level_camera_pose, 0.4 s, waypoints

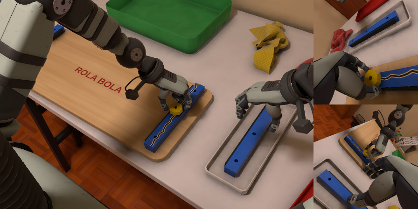R 164 563 439, 0 100 0, -80 -1 60, 58, tips 13 4 105, 18 75 105, 3 75 105, -10 75 102. L -5 660 573, 0 100 -2, -100 1 3, 25, tips 12 -13 105, 13 -65 106, 6 -36 62, -9 -33 55. Base. Camera 1485, -6 75 66, 100 8 0
R541641360500600500420499560058t500500500i500500500m500500500r500500500 L499665393500600498400501503025t500500500i500500500m500500500r500500500 B500500500

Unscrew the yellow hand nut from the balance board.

R541641360499600500420499560058t500499500i500499500r500499500 L499666393500600500400500503025
